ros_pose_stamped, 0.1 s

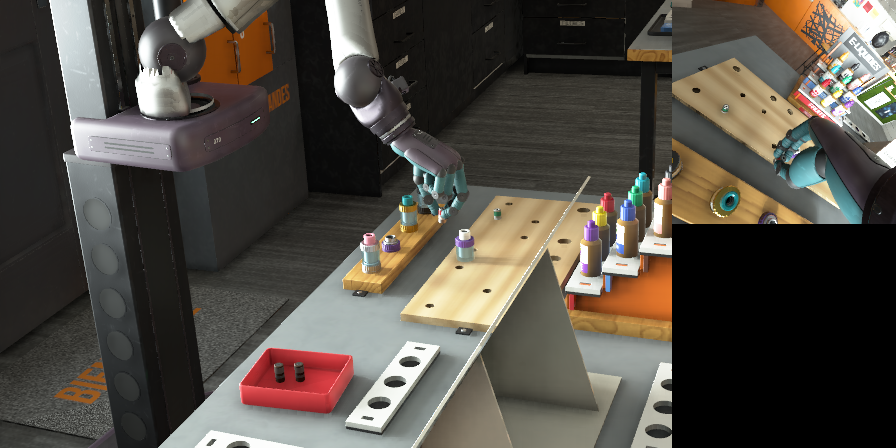R 573 -33 78, 0 1 -100, 99 12 0, 2, tips 15 38 123, 24 54 125, 6 57 124, -10 42 57, -22 41 52. Base. Camera 1266 -1505 733, -48 79 -38, 87 49 -8
pose: {position: {x: 0.5732, y: -0.0332, z: 0.0779}, orientation: {x: -0.662, y: -0.750, z: -0.006, w: 0.005}}
gripper: {position: 0.0020}
thumb: {thumb_x: 0.0151, thumb_y: 0.0382, thumb_z: 0.1232}
index: {index_x: 0.0237, index_y: 0.0538, index_z: 0.1246}
middle: {middle_x: 0.0057, middle_y: 0.0565, middle_z: 0.1243}
ring: {ring_x: -0.0099, ring_y: 0.0422, ring_z: 0.0573}
little: {little_x: -0.0216, little_y: 0.0412, little_z: 0.0518}
base: {forward: 0.0000, left: 0.0000, turn_left: 0.000}

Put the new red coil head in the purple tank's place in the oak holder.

pose: {position: {x: 0.5207, y: -0.0702, z: 0.0833}, orientation: {x: -0.664, y: -0.748, z: 0.000, w: 0.009}}
gripper: {position: 0.0000}
thumb: {thumb_x: 0.0161, thumb_y: 0.0507, thumb_z: 0.1192}
index: {index_x: 0.0218, index_y: 0.0481, index_z: 0.1228}
middle: {middle_x: 0.0057, middle_y: 0.0485, middle_z: 0.1213}
ring: {ring_x: -0.0107, ring_y: 0.0424, ring_z: 0.0568}
little: {little_x: -0.0213, little_y: 0.0413, little_z: 0.0515}
